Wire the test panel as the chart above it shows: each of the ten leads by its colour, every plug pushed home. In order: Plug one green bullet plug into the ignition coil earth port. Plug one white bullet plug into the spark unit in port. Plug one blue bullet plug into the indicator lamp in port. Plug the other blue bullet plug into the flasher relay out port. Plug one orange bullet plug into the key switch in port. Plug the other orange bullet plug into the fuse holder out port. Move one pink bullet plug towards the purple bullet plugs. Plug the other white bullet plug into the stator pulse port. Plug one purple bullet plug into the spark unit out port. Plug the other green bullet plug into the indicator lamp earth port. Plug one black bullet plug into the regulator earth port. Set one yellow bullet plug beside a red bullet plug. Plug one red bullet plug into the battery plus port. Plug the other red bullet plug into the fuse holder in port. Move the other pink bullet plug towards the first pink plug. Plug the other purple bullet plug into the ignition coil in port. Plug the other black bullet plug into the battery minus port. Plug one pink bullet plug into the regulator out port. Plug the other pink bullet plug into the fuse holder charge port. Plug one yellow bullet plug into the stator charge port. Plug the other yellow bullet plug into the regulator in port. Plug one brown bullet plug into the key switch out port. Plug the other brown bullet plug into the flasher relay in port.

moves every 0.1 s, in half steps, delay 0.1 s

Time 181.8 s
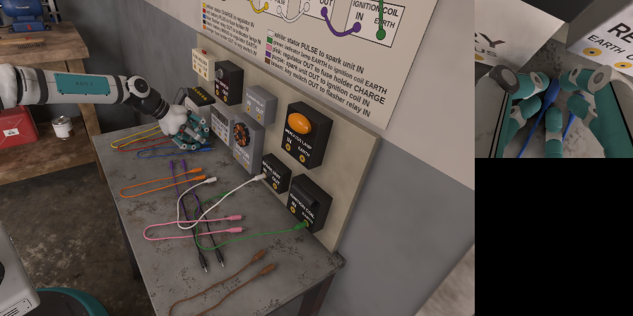C536 R476633455568571519504522402028t500478647i521493646m513518646r487518647l479493647e366566370

R501502498
R501504498l499500500
R501506498
R501498498l498500501
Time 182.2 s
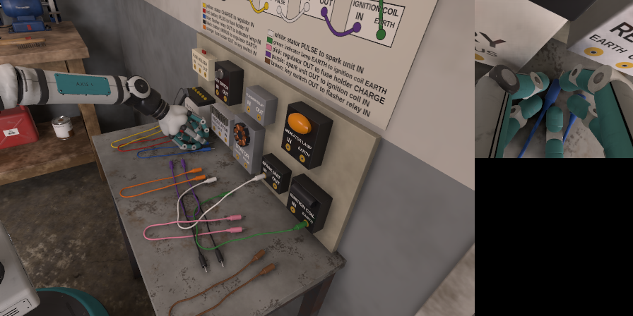C536 R476633455568571519504522402027t500478647i521493646m513518646r489517646l481493646e366566370

R501496498r497501501
Rl497500501
Rr498501501l497500501
Rr498501501
hold
Rt500503500i499500500m499499500r500499501l500500501
R499502497t500504499i496501500m497497500r502497500l503501500
R499504497r502497500
